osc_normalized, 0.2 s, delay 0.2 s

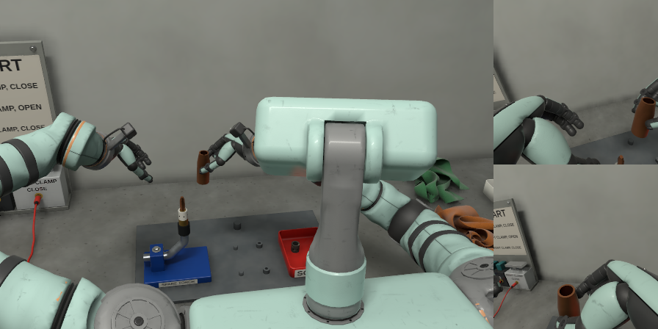R 525 108 262, 6 79 -61, 100 -8 0, 11, tips 13 21 104, 13 54 105, 6 37 53. L 496 221 276, 8 -61 -79, -99 -14 0, 40, tips 13 -13 104, 20 -65 106, 5 -66 105. Base. Camera -357 172 805, 84 -14 -52, -16 -99 1

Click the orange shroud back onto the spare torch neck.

[-0.046, 0.097, -0.009, 0.000, 0.000, 0.000, 1.00, 0.000, 0.000, 0.000, 0.000, 0.000, 0.000, 0.000, 0.000, 0.000, 0.000, 0.000, 0.000, 0.000, 0.000, 0.000, 0.01, 0.000, 0.000, 0.000, 0.000, 0.000, 0.000, 0.000, 0.000, 0.000, 0.000, 0.000, 0.000]
